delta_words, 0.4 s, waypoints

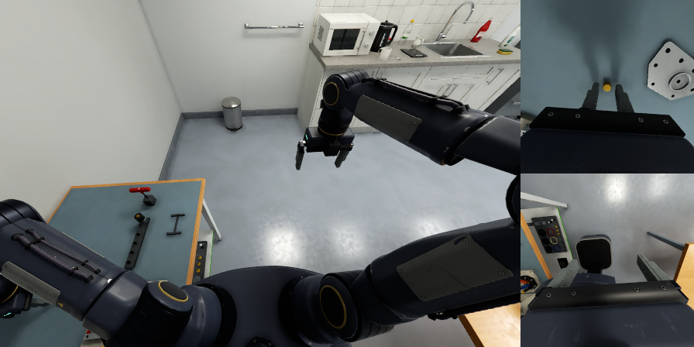R 173 405 362, 0 100 0, 100 0 8, 110. L -728 748 62, 0 100 0, -47 1 88, 30. Base. Camera 775, 0 78 63, 100 0 0

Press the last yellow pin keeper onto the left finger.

R right 0 L right 1 down 14 B500500500
